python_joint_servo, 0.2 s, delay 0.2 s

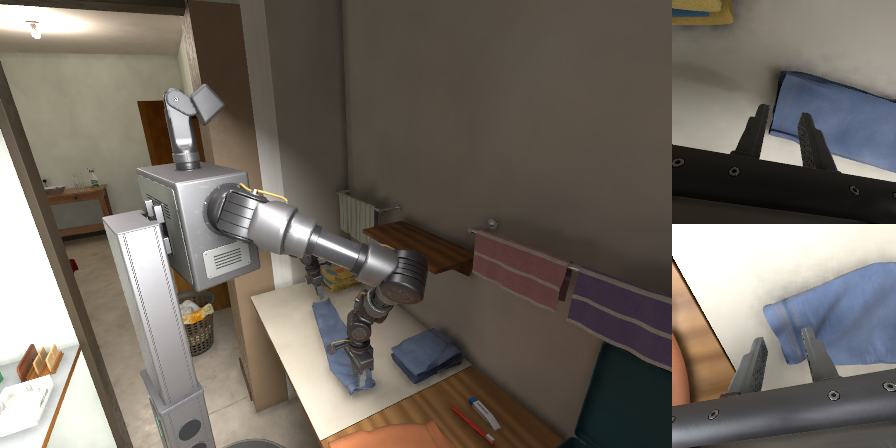R joints 61 48 -122 103 -34 -27 -27, 339 -326 65, 3 8 -100, 31 95 9, 39. L joints 36 8 -30 49 -52 -57 51, 580 159 58, 13 -10 -99, -37 -93 4, 33. Torso joints 932. Base. Camera -247 -925 874, 62 71 -33, 74 -67 -5
right.servo_j([1.065, 0.836, -2.126, 1.803, -0.602, -0.479, -0.470])
right.gripper.move(0.039)
left.servo_j([0.626, 0.141, -0.532, 0.856, -0.906, -0.995, 0.891])
left.gripper.move(0.033)
torso.move(0.932)
base.move(0.000, 0.000, 0.000)

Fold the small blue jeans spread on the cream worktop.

right.servo_j([1.007, 0.781, -2.128, 1.706, -0.549, -0.457, -0.540])
right.gripper.move(0.036)
left.servo_j([0.680, 0.098, -0.562, 0.643, -0.812, -0.885, 0.763])
